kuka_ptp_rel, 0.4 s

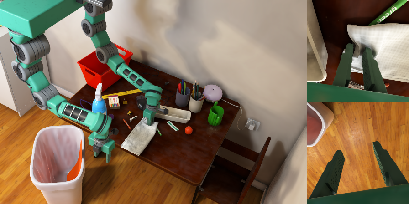R joints 9 -26 52 83 125 141 25, 397 -302 899, 0 0 -100, 100 1 0, 55. L joints -15 -15 43 61 146 108 -19, 425 120 755, 0 0 -100, 0 -100 0, 19. Torso joints 423. Base. Camera 963 -1022 2184, -30 64 -70, 87 49 7

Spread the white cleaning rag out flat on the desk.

L: PTP_REL {A1 0.03, A2 -0.63, A3 1.06, A4 0.75, A5 -0.82, A6 1.64, A7 -0.84}
L: GRIP(20.2)
